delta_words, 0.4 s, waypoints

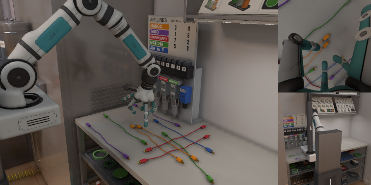R 0 498 1161, -23 96 17, 83 10 55, 48, tips 0 -31 133, 111 -36 130, 19 26 134, -19 26 135, -112 -36 130. Base. Camera 594, 0 32 95, 100 0 0

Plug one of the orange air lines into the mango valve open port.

R right 4 down 21 away 15 tipnear 8 ccw 9 tipright 13 close 18t500508499i501500499m494492499r506492498l499500499 B500500500
